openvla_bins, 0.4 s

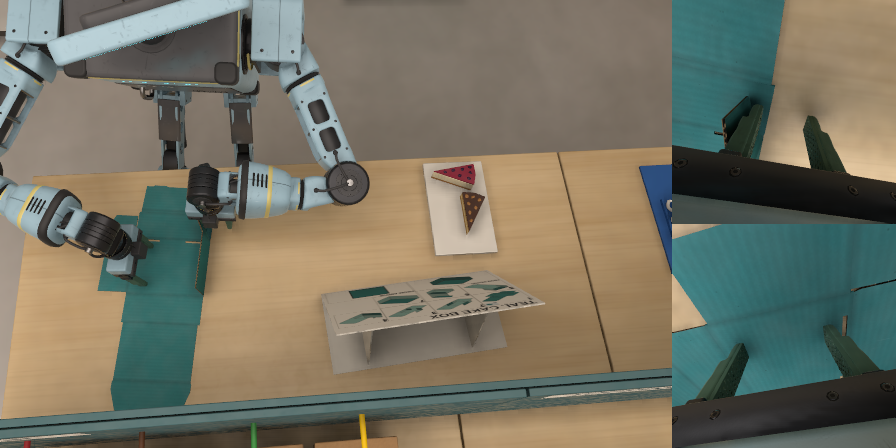R -462 96 1376, 16 37 91, 3 -93 37, 85. L -294 -2 1415, -5 37 93, 100 4 4, 47. Base. Camera 2090, 5 -37 -93

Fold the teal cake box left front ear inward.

128 128 128 128 128 128 197 133 126 129 128 129 128 115 128 128 128
